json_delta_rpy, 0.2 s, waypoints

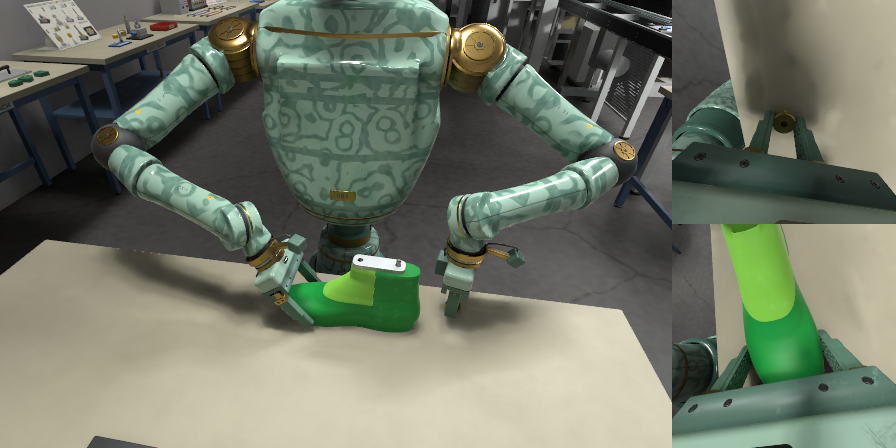R 375 -28 22, 2 61 -79, 100 -3 0, 88. L 335 245 17, 0 0 -100, 96 -27 0, 29. Base. Camera 913 100 597, -81 -12 -58, -15 99 0

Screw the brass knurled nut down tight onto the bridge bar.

{"right": {"position": {"x": -0.2, "y": -0.1, "z": 0.3}, "rotation": {"roll": -0.2, "pitch": 0.5, "yaw": -0.3}, "grip": 0.71}, "left": {"position": {"x": 3.4, "y": -6.6, "z": 60.2}, "rotation": {"roll": 0.1, "pitch": -0.2, "yaw": -0.5}, "grip": 0.00}, "base": {"forward": 0.1, "left": 0.0, "turn_left": 0.0}}
